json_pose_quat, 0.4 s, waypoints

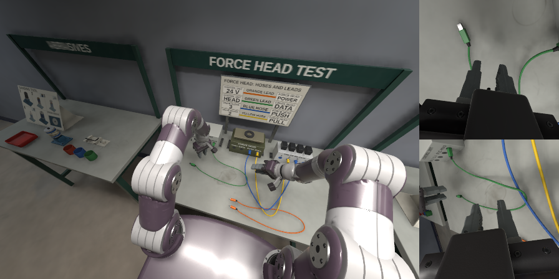R 453 -98 1009, 34 64 -69, 1 -74 -67, 26. L 498 214 956, 5 7 -100, 80 -60 0, 27. Base. Camera 19 22 1641, 65 19 -73, 29 -96 0
{"right": {"position": [0.453, -0.098, 1.009], "rotation": [0.356, -0.918, 0.059, -0.163], "gripper": 0.026}, "left": {"position": [0.498, 0.214, 0.956], "rotation": [0.019, -0.893, -0.448, -0.038], "gripper": 0.027}, "base": [0.000, 0.000, 0.000]}

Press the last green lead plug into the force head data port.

{"right": {"position": [0.423, -0.049, 1.013], "rotation": [0.412, -0.893, 0.069, -0.166]}, "left": {"position": [0.471, 0.284, 0.918], "rotation": [0.006, -0.829, -0.559, -0.004]}}
